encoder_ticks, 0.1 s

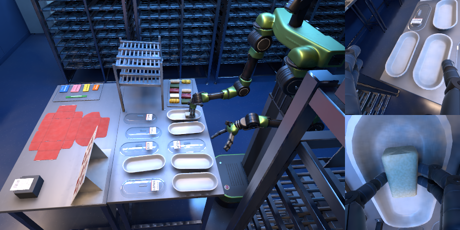R joints -5 -1 87 -40 -84 -77, 484 -251 35, 15 2 -99, 0 100 2, 43, tips 0 -31 145, 12 30 146, -12 30 147. L joints -6 -43 141 10 -45 81, 379 249 264, 73 46 -51, 32 -88 -35, 126, tips 0 75 145, 12 -74 147, -12 -74 147. Torso joints 773. Base. Camera 720 1053 1289, -4 -72 -69, -100 6 0
1986,2039,3036,1598,1094,1167,43,0,-31,145,12,30,146,-12,30,147,1977,1554,3647,2167,1531,2972,126,0,75,145,12,-74,147,-12,-74,147,773,0,0,2048

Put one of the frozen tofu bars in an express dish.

1986,2039,3037,1598,1094,1167,46,0,-33,145,12,32,147,-12,32,147,1977,1554,3647,2168,1531,2972,126,0,75,145,12,-74,147,-12,-74,147,773,0,0,2048
